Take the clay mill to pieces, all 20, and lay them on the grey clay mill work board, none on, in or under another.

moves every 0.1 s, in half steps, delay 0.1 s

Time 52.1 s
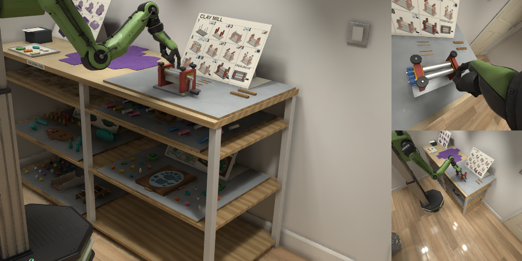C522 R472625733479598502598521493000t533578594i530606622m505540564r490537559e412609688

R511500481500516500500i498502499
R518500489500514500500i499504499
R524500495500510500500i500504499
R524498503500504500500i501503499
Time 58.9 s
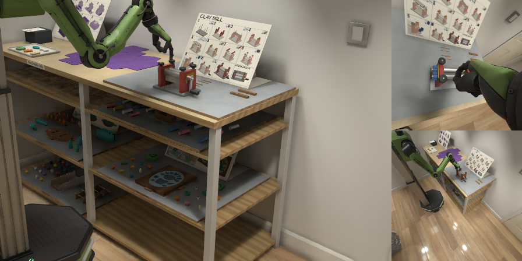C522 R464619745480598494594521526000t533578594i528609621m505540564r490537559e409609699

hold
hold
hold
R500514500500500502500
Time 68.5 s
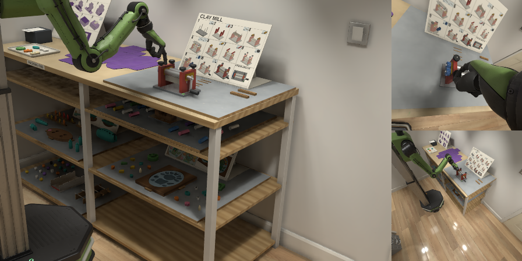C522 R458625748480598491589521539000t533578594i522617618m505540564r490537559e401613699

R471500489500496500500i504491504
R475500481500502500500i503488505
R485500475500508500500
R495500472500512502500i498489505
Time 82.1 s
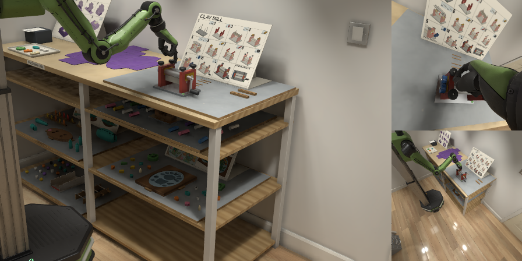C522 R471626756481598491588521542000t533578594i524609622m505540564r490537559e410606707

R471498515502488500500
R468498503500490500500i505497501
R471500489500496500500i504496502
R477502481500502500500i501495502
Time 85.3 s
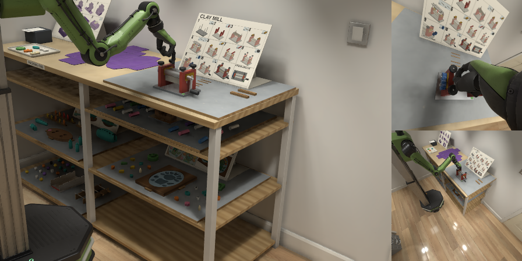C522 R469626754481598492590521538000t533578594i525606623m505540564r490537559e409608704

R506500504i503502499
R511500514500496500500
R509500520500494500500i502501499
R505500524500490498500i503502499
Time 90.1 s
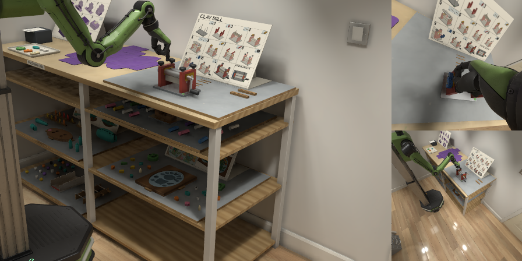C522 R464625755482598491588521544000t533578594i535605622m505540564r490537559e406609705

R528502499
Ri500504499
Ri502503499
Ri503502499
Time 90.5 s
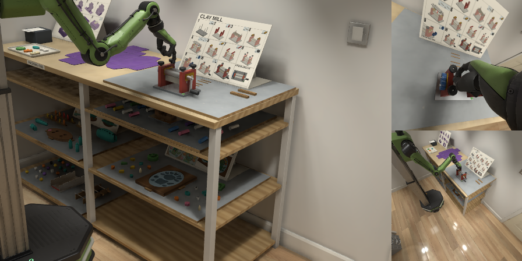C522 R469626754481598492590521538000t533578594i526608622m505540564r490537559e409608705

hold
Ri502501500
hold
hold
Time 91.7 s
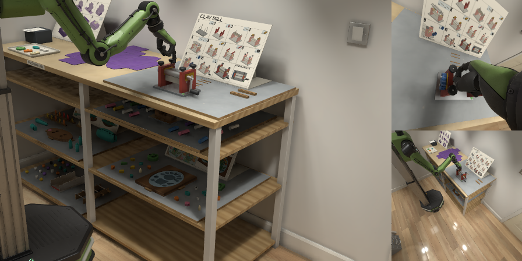C522 R469625754481598492590520538000t533578594i529610621m505540564r490537559e409608704

R504500508500498500500
R509500516500496500500
R509500522500494500500i502499500
R503500526500490500500
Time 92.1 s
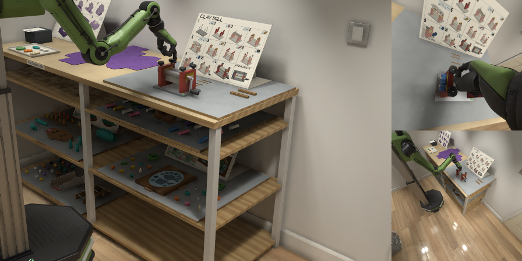C522 R470626755481598492590521539000t533578594i528611621m505540564r490537559e410607705

R491500524500488500500
R483500519500486500500
R476498509500488500500
R474498499500492500500
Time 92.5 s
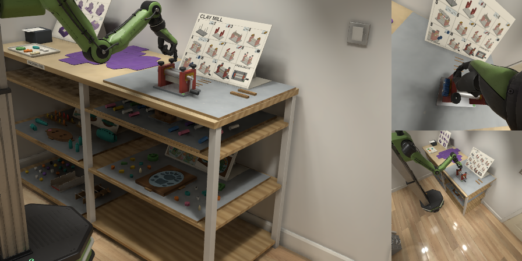C522 R470626760482598491587521545000t533578594i531614619m505540564r490537559e409606709

R477500489i498495502
R481502483500502500500
R489500478500506500500i497495502
R499500474500510500500
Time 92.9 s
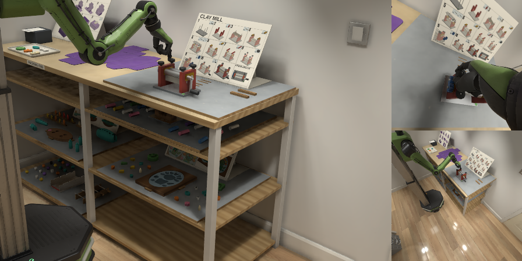C522 R465625759482598490585520548000t533578594i532609621m505540564r490537559e406608708

R509500476498512500500i497499501
R517500479500514500500i497504499
R524500489500512500500i497504499
R526500497500510500500i498506498
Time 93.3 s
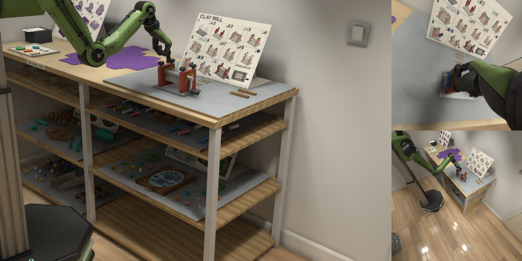C522 R465625754481598492588520542000t533578594i529602624m505540564r490537559e406609704

R526500507500504500500i499505499
R521500515500498500500i501505498
R511500522500494500500i501505498
R503498524500490500500
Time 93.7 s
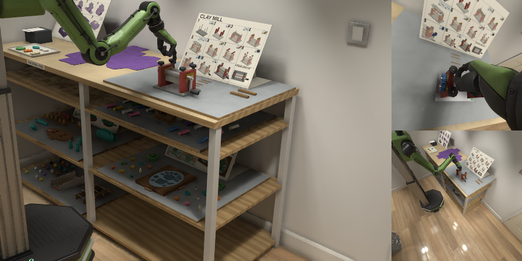C522 R470626755481598492590521539000t533578594i526608622m505540564r490537559e409607705

R493498520500488500500i502501500
R485498517500488500500
R478500509500490500500i502497501
R476500501500492500500i502496502
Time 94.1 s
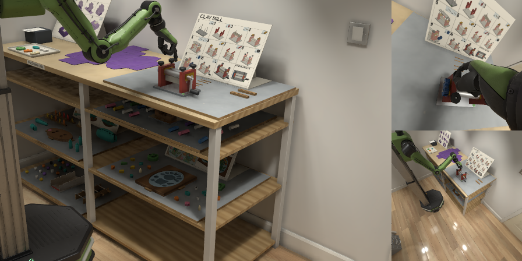C522 R470625760482598491587521545000t533578594i528615619m505540564r490537559e409606709

R476500491i501495502
R479500483500502500500i499495502
R489500476500506500500i497494502
R499500474500510500500i497496502
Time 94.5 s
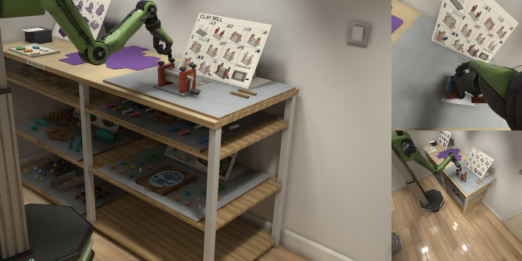C522 R465625759482598490585520549000t533578594i532611621m505540564r490537559e406608708

R509502476500514500500
R519502479500516500500
R525500487500512500500i497502499
R528500497498508500500i497503499
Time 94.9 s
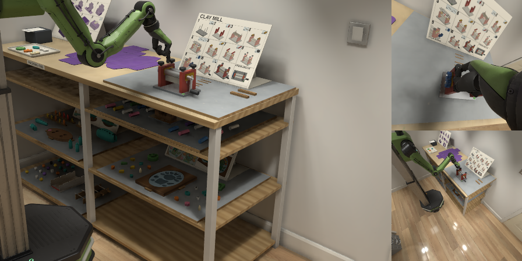C522 R465625754482598492589520542000t533578594i529603624m505540564r490537559e406609704

R526500509i498505498
R521500517500500500500i500506498
R511498520500494500500i501506498
R503498522500490500500i502505498
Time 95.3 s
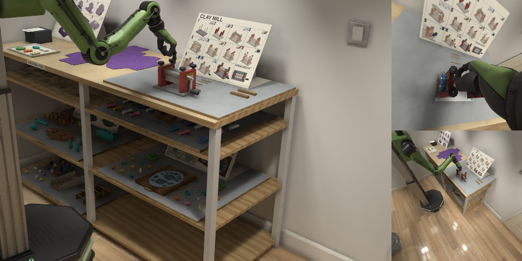C522 R470626755481598492590521539000t533578594i525607622m505540564r490537559e410607706

R493500520500488500500i502503499
R485500519500488500500i502500500
R478498511500490500500i503498501
R476500501500492500500i502496501
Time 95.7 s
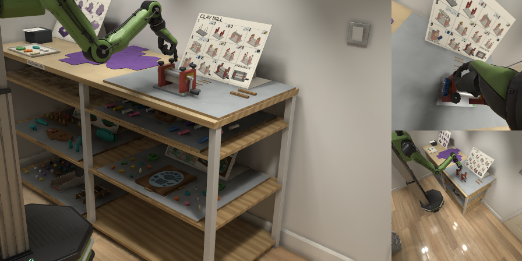C522 R470625760482598490587521546000t533578594i528615619m505540564r490537559e409606709

R478500491i501495502
R481500483500502500500
R489500476500506500500i497495502
R497500474500510500500i497496502
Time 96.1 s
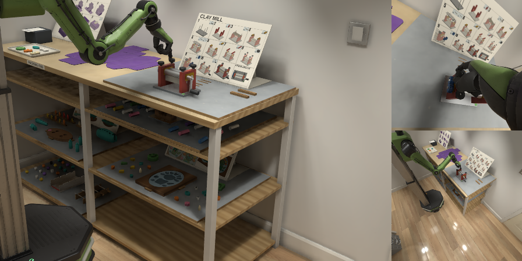C522 R465625759482598490585521549000t533578594i533612620m505540564r490537559e406608708

R509500476500514500500i497498501
R521500477500516500500
R527500487500514500500i497503499
R528500499500510500500i497504499
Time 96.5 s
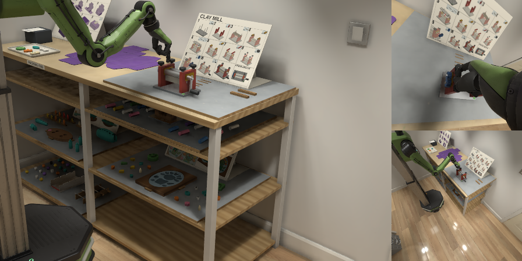C522 R465625754481598492588520542000t533578594i530603624m505540564r490537559e406609705

R522500503i498505498
Ri500506498
Ri501506498
Ri501505498
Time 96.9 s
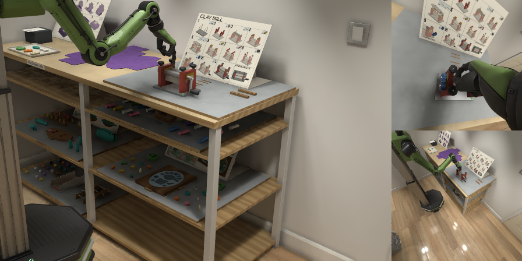C522 R469625754481598492590521538000t533578594i526608622m505540564r490537559e409608705

Ri502502499
Ri502499500
R500500502i501498501
Ri501498501
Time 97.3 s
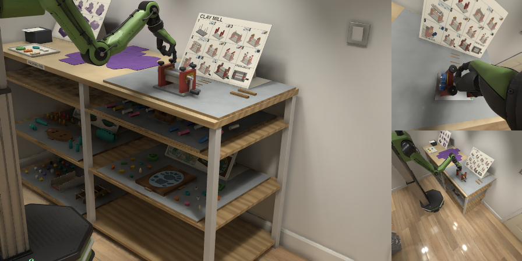C522 R469625754481598492590520538000t533578594i528612620m505540564r490537559e409608705

Ri501498501
R500500502
R504500510500498500500
R511500518500496500500i501499500
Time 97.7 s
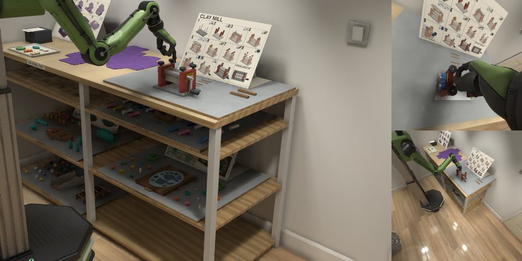C522 R469625754481598492590520538000t533578594i528610621m505540564r490537559e409608705

R507500524500492500500
R499500524500488500500
R489500521500488500500i502497501
R483500515500488500500
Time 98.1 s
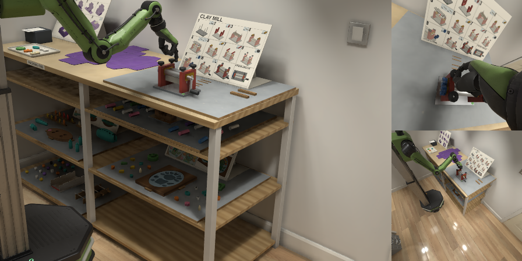C522 R471625758481598492588520542000t533578594i528612620m505540564r490537559e410606708

R476500507500490500500i501495502
R474500499500492500500
R475500487i498494502
R481500479498502502500i498495502
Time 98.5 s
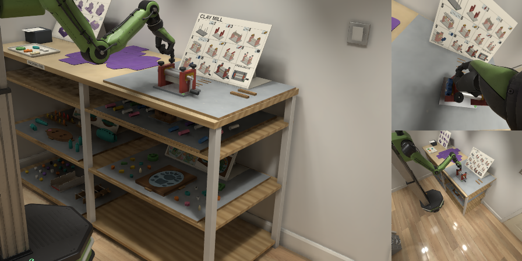C522 R467625760483598491585520548000t533578594i532611621m505540564r490537559e407607709

R491500474498508502500
R503502476500512500500i497499501
R513502477500514500500i497502500
R519500483500514500500i497502500
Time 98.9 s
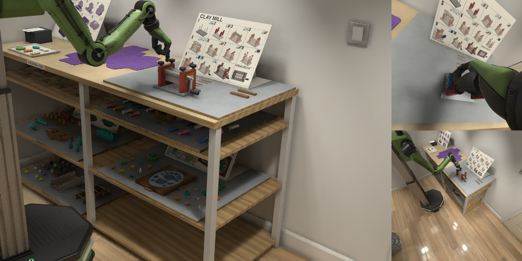C522 R464625756482598491587521545000t533578594i531603624m505540564r490537559e406609706

R526500491500512500500i497504499
R528500501i498505499
R523500511i500506498
R517500517500496500500
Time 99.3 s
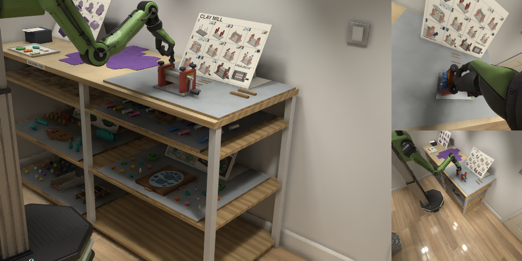C522 R468625754481598492590520539000t533578594i526605624m505540564r490537559e409608705

R509498522500492500500i502504498
R499498522500490500500i502504498
R489500521500488500500i503503498
R483500515500488500500i503500500
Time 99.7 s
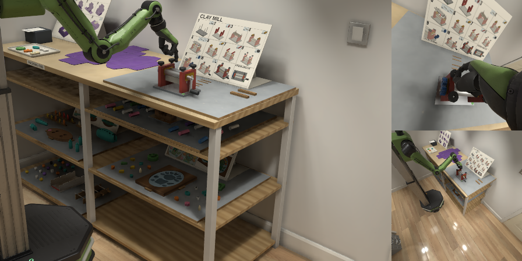C522 R471625758481598491588521542000t533578594i527613620m505540564r490537559e410606708

R478500507500490500500
R476500497500494500500i501498501
R477500489i500497501
R483500483500502500500i499496501
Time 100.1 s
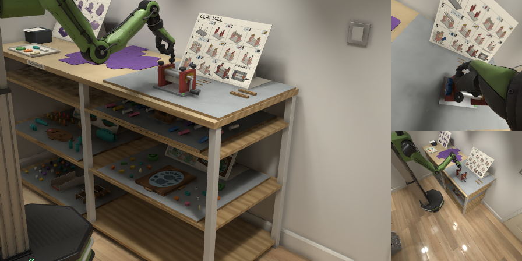C522 R467625760482598490585520548000t533578594i531615619m505540564r490537559e408607709

R491500476500508500500i497495502
R501500474500512500500
R513500475500514500500i495498501
R523502479500516500500i493500501
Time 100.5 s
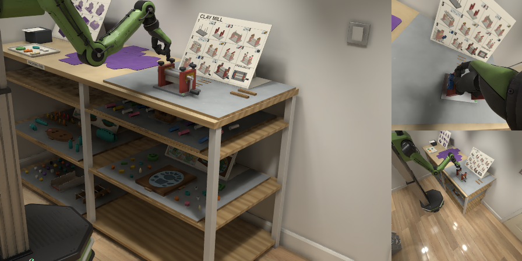C522 R464625757482598491586520546000t533578594i535607621m505540564r490537559e406609706

R530502489500514500500i496505499
R532498499500510500500i497506498
R530482505500508500500
R524466503500506500500i500505498
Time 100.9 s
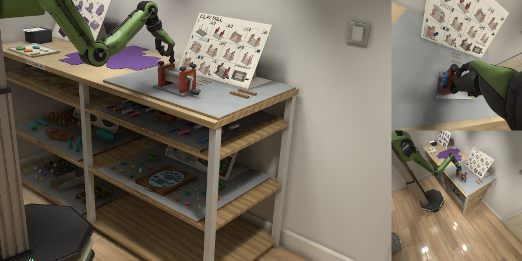C522 R468625754481598493590520538000t533578594i526606622m505540564r490537559e408608705

R514452499500504500500i502503499
R506450498500504500500i503501500
R502466498
hold
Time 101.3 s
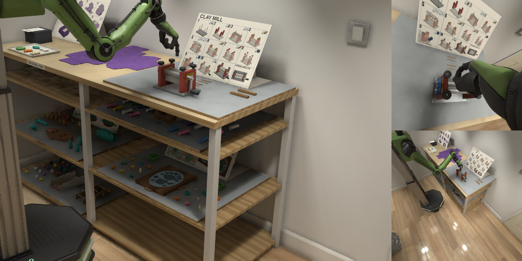C522 R472617755481598493591521535000t533578594i528611621m505540564r490537559e414604707

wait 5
R500500498
hold
hold
hold
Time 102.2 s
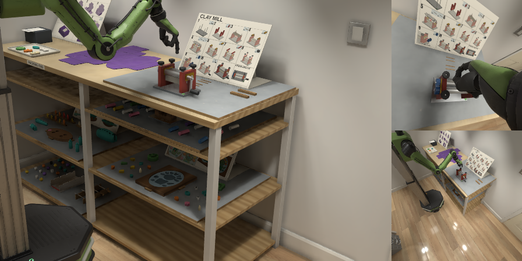C522 R472615754481598493592521534000t533578594i529610621m505540564r490537559e414604707

Rt500498502i499500500
Rt499484517i496499501m500500502
Rt494457530i491498502m501501505r500501502
Rt489433528i490496502m501502507r500501504
Rt485428512i491496502m501501506r500502506
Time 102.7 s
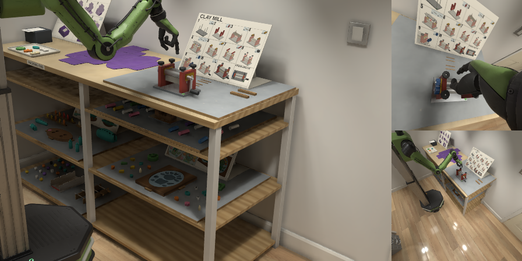C522 R472615754481598493592521534009t530551619i522609623m506541567r490538560e414604707

Rt487450499m500502505r500502505
Rt492474495m500502504
hold
Rm500501501
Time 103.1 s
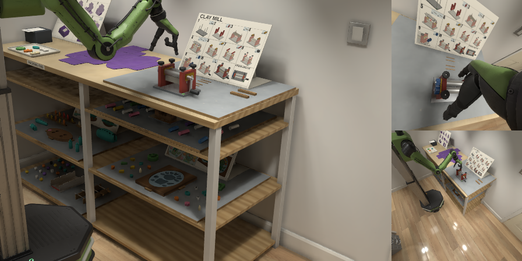C522 R472615754481598493592521534069t515489623i516604624m506543574r490540565e414604707

Rt500505501i500498501
R498500500500498498500t500516502i499489501
R498502500502498496500t500516501i499488501
R496504500502498496500t500512500i500488500
R496504500502498496500t500510500i500490500
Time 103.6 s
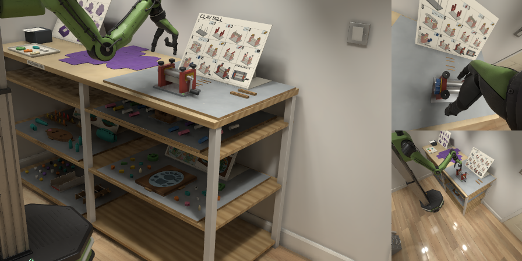C522 R472615754482598493592519535052t515501625i515593626m506544574r490540566e414604707

R496506500502496494500t500513500i500489500
R496508500504496494500t500513500i500489500
R494508500504496492500i500490500
R494508500504494492500t501509499i501490499m500500499
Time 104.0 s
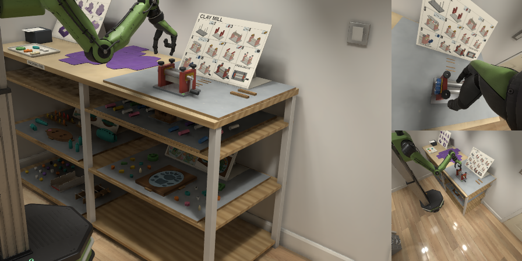C522 R471617754486599495591515538031t515516625i515580626m506544574r490540566e412606705

R494510500504494492500t500498500i500497500m499500500
R494510500504494492500t500504499i500492499m499500500
R494510500504496492500t500499500i500501500m500500501
R494508500504496494500
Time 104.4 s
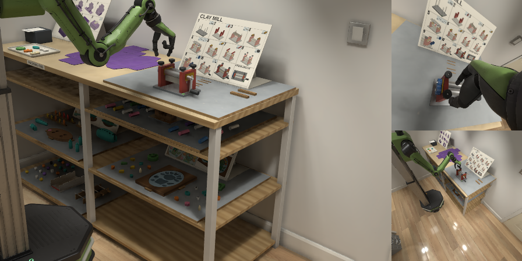C522 R470619754492600497590509542022t515520624i515572625m506544574r490540566e408609703

R494508500502496494500
R496508500502496494500
R496506500502496494500
R496506500502498496500
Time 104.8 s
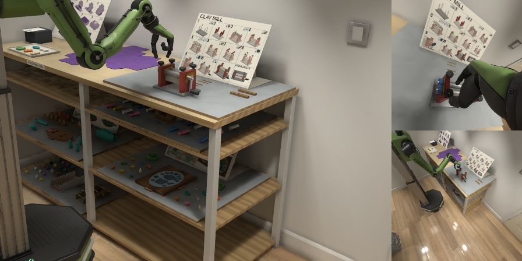C522 R469620754497600499589503545022t515521624i515573625m506544575r490540566e405611700

R496504500502498496500
R498506500
R498504502500498498500
hold
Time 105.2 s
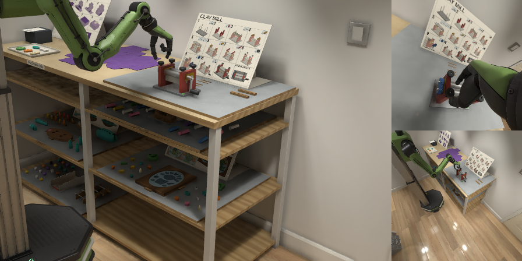C522 R469621754500600500589500547022t515521624i515573625m506544575r490540566e403612699

hold
hold
R500510500
R500522500
R498528500500500500500
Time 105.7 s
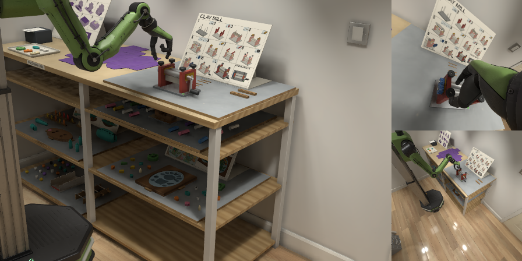C522 R469622754500600500588500547022t515521624i515573625m506544575r490540566e403612699

R498526500
R498516500
hold
R500500500
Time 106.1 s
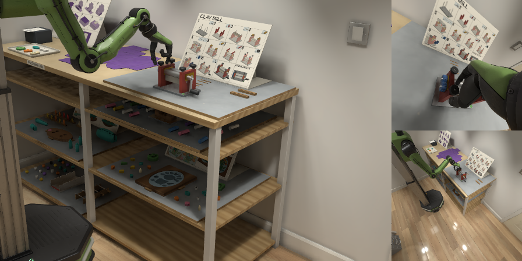C522 R468627754500600500588500547022t515521624i515573625m506544575r490540566e401613697

hold
Rt500503500i500497500
Rt500504500i500496500
Rt500504500i500496500
Rt499503500i499496500
Rt499503500i499496500
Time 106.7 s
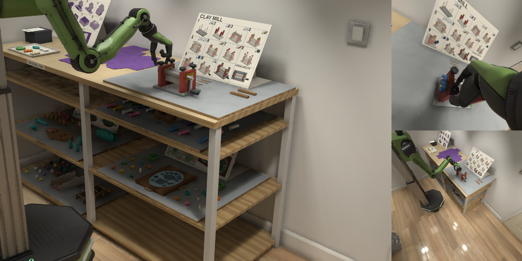C522 R468627754500600500588500547017t515524624i516570625m506544575r490540566e401613697

Rt500503500i500496500
Rt500503500i500495500
Rt500501500i500498500
Rt501505499i501494498m500500498r500500499
Rt501509498i502490497m500500497r500500497
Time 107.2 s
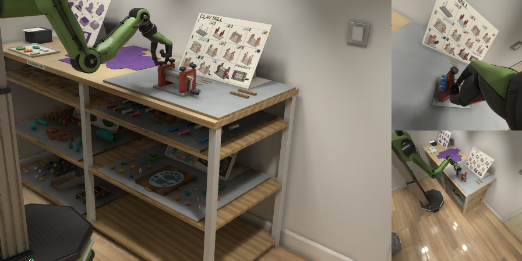C522 R468627754500600500588500547013t515527624i515566626m506544575r490540566e401613697

R500496500t501511497i502489497m500500497
R500482500t501511497i501489497m500500497r500500497
R498462500m500500497r500500497
R492440494500500498500m500500497
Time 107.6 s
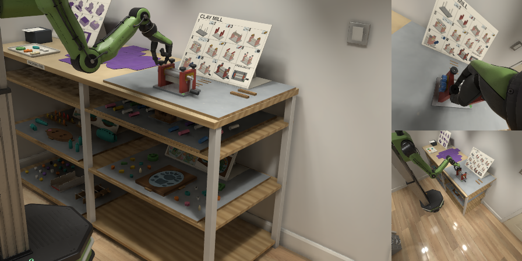C522 R469626754500600500588500547011t515528624i516565625m506544571r490540562e401613698

R483434487m500500497r500500497
R466476468500502498500
R452530452498502498500m500500497r500501497
R452570452
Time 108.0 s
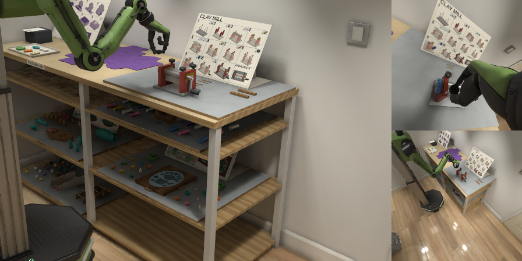C522 R465616751502600500588499547011t515528624i515565625m506544568r491540559e403612697

R464584466498500502500t500506499i501492499m500500497
R481596483t500503499i501495499m500501498r499502500
R494602496500498502500m500501500r499501501
R498598502502498502500t500504499m500500502
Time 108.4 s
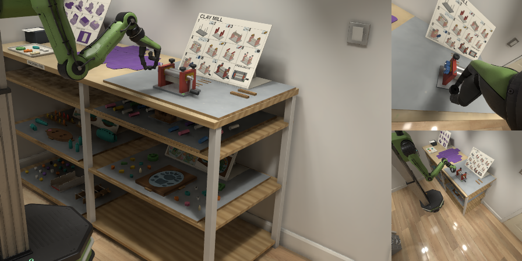C522 R457632743501600499588500547012t515527624i515565626m507544564r490541557e390618685

R500588500t501507499
R500566500t501508499i501494499
R500544500502498500500t501509498i501492498m500500499r500500499
R500520500i501491498m500501498r500501499
